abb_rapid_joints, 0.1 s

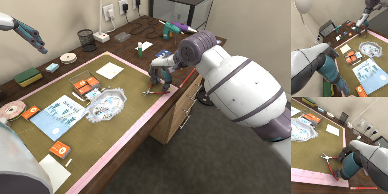R joints 97 7 -68 95 59 -72 4, 658 292 23, 0 0 -100, 28 96 0, 36, tips 21 30 153, 30 87 154, 6 87 155. L joints -8 47 89 133 89 -98 0, 317 602 209, 0 0 -100, -100 0 0, 119, tips 21 14 152, 30 -130 154, 6 -130 154. Torso joints 280. Camera 240 48 475, 53 41 -74, 61 -79 0
T_ROB_R: MoveAbsJ [97.4,6.5,-67.5,94.9,59.0,-71.8,4.1], vmax, fine, tool0;
T_ROB_R: g_MoveTo 36.4;
T_ROB_R: Set_thumb [21.4,30.0,153.1];
T_ROB_R: Set_index [29.7,86.8,153.8];
T_ROB_R: Set_middle [5.5,86.8,154.6];
T_ROB_L: MoveAbsJ [-7.8,46.8,89.1,132.9,89.3,-98.4,-0.3], vmax, fine, tool0;
T_ROB_L: g_MoveTo 119.0;
T_ROB_L: Set_thumb [21.4,13.5,151.9];
T_ROB_L: Set_index [29.9,-129.6,153.6];
T_ROB_L: Set_middle [5.8,-130.1,154.5];
Set_torso [279.9];

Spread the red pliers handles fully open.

T_ROB_R: MoveAbsJ [97.7,6.5,-67.3,95.1,59.1,-72.1,4.3], vmax, fine, tool0;
T_ROB_R: g_MoveTo 38.3;
T_ROB_R: Set_thumb [21.2,29.1,153.3];
T_ROB_R: Set_index [29.8,88.9,154.1];
T_ROB_R: Set_middle [5.5,87.2,154.8];
